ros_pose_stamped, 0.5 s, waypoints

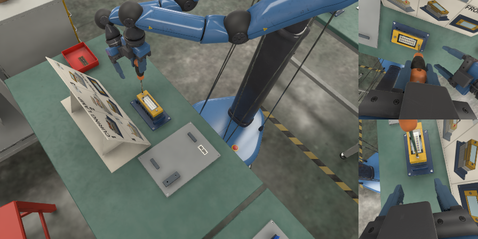R 512 -296 952, 0 57 -82, 100 0 0, 68. L 520 -203 1079, -1 1 -100, 10 -99 -1, 31. Base. Camera 844 347 1824, -35 -34 -88, -76 65 5
right_pose: {position: {x: 0.5124, y: -0.2964, z: 0.9517}, orientation: {x: -0.675, y: -0.674, z: -0.213, w: 0.212}}
right_gripper: {position: 0.0676}
left_pose: {position: {x: 0.5205, y: -0.2027, z: 1.0795}, orientation: {x: -0.999, y: -0.050, z: 0.003, w: 0.007}}
left_gripper: {position: 0.0309}
base: {forward: 0.0000, left: 0.0000, turn_left: 0.000}

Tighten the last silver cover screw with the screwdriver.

right_pose: {position: {x: 0.5123, y: -0.2964, z: 0.9517}, orientation: {x: -0.676, y: -0.674, z: -0.212, w: 0.211}}
left_pose: {position: {x: 0.5201, y: -0.2021, z: 1.0739}, orientation: {x: -0.999, y: -0.050, z: 0.003, w: 0.007}}
left_gripper: {position: 0.0005}
base: {forward: 0.0001, left: -0.0001, turn_left: 0.000}
